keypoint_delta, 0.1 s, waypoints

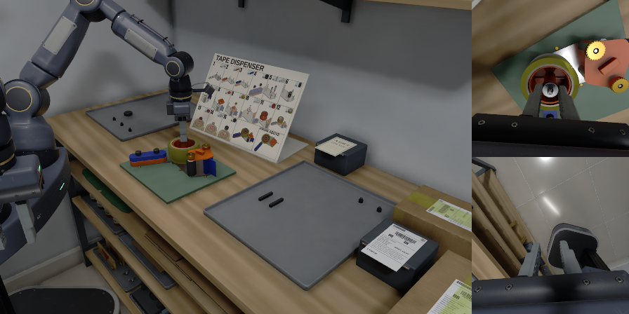R -329 376 446, 0 100 0, -94 0 -34, 30. L -164 512 1090, -1 100 0, 15 0 -99, 25. Base. Camera 607, 0 47 88, 100 0 0

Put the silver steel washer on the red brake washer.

R500500500 L500502500502500486498500514 B500500499
